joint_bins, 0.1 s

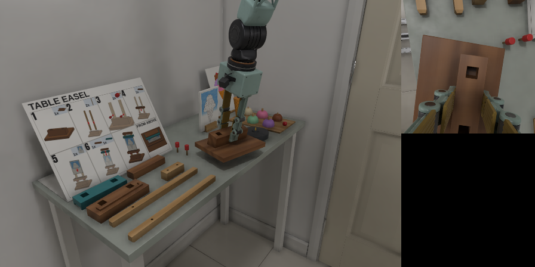R joints 21 43 110 6 15 -102, 778 -271 95, 20 -5 -98, 95 -24 21, 43. Torso joints 155. Camera 254 526 486, 59 -71 -39, -78 -63 -2

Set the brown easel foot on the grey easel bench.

127 128 128 116 128 155 49 128
